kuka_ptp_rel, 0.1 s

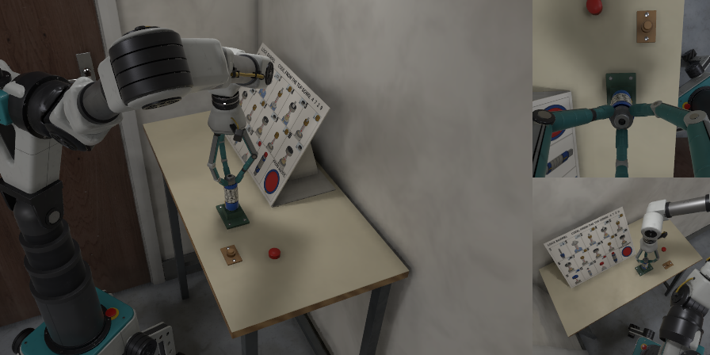R joints 31 131 -40 131 -65 64 80, 266 -414 122, 0 -1 -100, -38 93 -1, 22, tips 0 -16 199, 15 9 199, -15 10 199. Torso joints 302. Base. Camera -523 -985 875, 68 40 -61, 51 -86 0

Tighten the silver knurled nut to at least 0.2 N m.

PTP_REL {A1 0.50, A2 -0.03, A3 -0.51, A4 -0.07, A5 0.07, A6 -0.21, A7 -0.09}
GRIP(7.0)
